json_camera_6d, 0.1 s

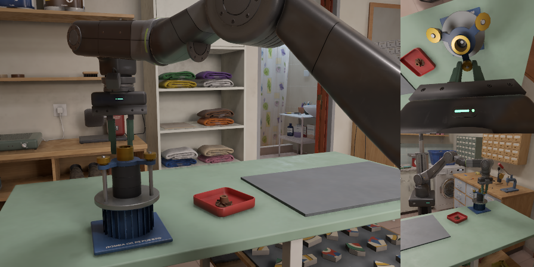R -170 31 732, 1 99 16, -98 4 -20, 24. Camera 318, -1 -99 -16
{"arm": {"position": [-0.170, 0.031, 0.732], "rotation": [0.207, 0.150, -0.967, -0.978, 0.044, -0.202], "gripper": 0.024}}

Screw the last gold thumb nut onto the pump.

{"arm": {"position": [-0.170, 0.031, 0.732], "rotation": [-0.127, 0.156, -0.980, -0.992, -0.006, 0.128], "gripper": 0.020}}
